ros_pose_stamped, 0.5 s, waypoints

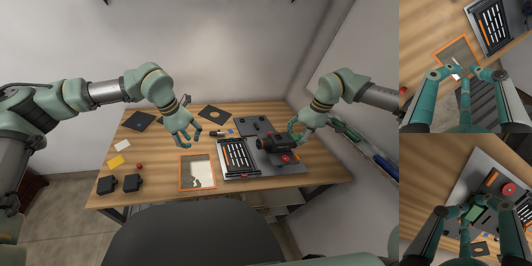R 472 -460 893, 0 0 -100, 0 100 0, 20, tips 0 0 143, 25 13 146, -23 11 146. L 455 -12 948, 0 -34 -94, 0 -94 34, 20, tips 0 18 147, 16 -9 147, -15 -9 147. Base. Head -6 46. Camera 107 -11 1344, 69 -7 -72, -10 -100 0
right_pose: {position: {x: 0.4724, y: -0.4603, z: 0.8931}, orientation: {x: 0.002, y: -1.000, z: -0.001, w: 0.002}}
right_gripper: {position: 0.0203}
right_thumb: {thumb_x: 0.0000, thumb_y: 0.0003, thumb_z: 0.1429}
right_index: {index_x: 0.0254, index_y: 0.0131, index_z: 0.1457}
right_middle: {middle_x: -0.0229, middle_y: 0.0115, middle_z: 0.1457}
left_pose: {position: {x: 0.4552, y: -0.0125, z: 0.9484}, orientation: {x: 0.985, y: 0.001, z: 0.000, w: 0.173}}
left_gripper: {position: 0.0199}
left_thumb: {thumb_x: 0.0000, thumb_y: 0.0180, thumb_z: 0.1468}
left_index: {index_x: 0.0158, index_y: -0.0090, index_z: 0.1469}
left_middle: {middle_x: -0.0153, middle_y: -0.0091, middle_z: 0.1466}
base: {forward: 0.0000, left: 0.0000, turn_left: 0.000}
head: {pan: -0.100, tilt: 0.799}

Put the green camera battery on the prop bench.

right_pose: {position: {x: 0.4716, y: -0.4617, z: 0.9091}, orientation: {x: 0.003, y: -1.000, z: -0.002, w: 0.001}}
right_gripper: {position: 0.0055}
right_thumb: {thumb_x: 0.0000, thumb_y: 0.0081, thumb_z: 0.1379}
right_index: {index_x: 0.0054, index_y: 0.0050, index_z: 0.1367}
right_middle: {middle_x: -0.0019, middle_y: 0.0045, middle_z: 0.1357}
left_pose: {position: {x: 0.4546, y: -0.0120, z: 0.9488}, orientation: {x: 0.985, y: 0.001, z: 0.000, w: 0.174}}
left_gripper: {position: 0.0196}
left_index: {index_x: 0.0154, index_y: -0.0086, index_z: 0.1471}
left_middle: {middle_x: -0.0156, middle_y: -0.0085, middle_z: 0.1467}
base: {forward: 0.0000, left: 0.0001, turn_left: 0.000}
head: {pan: -0.100, tilt: 0.796}
